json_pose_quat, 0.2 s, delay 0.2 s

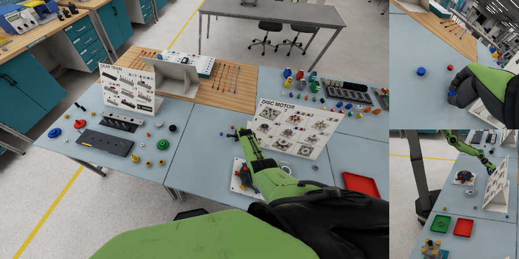R 556 -369 18, 0 0 -100, 89 -46 0, 13, tips 15 31 124, 24 59 125, 6 59 125, -10 41 63. Base. Head -10 56. Camera 120 -13 855, 55 -10 -83, -18 -98 0
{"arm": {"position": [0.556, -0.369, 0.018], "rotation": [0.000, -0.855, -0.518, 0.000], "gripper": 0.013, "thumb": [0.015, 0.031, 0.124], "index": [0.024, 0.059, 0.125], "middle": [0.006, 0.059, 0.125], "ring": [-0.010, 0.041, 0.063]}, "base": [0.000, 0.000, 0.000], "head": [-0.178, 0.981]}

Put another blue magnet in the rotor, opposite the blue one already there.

{"arm": {"position": [0.540, -0.366, 0.031], "rotation": [0.000, -0.858, -0.514, 0.000], "gripper": 0.000, "thumb": [0.016, 0.042, 0.121], "index": [0.023, 0.054, 0.123], "middle": [0.006, 0.055, 0.123], "ring": [-0.010, 0.041, 0.058]}}
